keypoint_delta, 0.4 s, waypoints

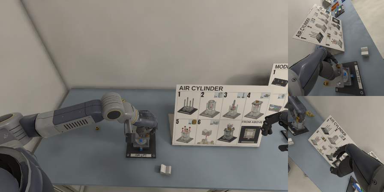R 378 376 199, 0 100 0, -26 0 97, 34, tips 15 22 125, 23 71 125, 6 71 125, -10 41 66, -21 39 60. L 14 539 309, 0 100 0, -94 0 -33, 12, tips 15 -28 124, 15 -65 125, 6 -43 73, -10 -40 66, -22 -39 59. Base. Head 15 45. Camera 666, 0 71 70, 100 0 0

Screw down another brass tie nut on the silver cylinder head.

R500500500499500504501500495t500500500i500500500r500500499l500500500 L500499499509501482492501518t500500501i500501499m500500500r500500500l500500500 B500500500 E500499
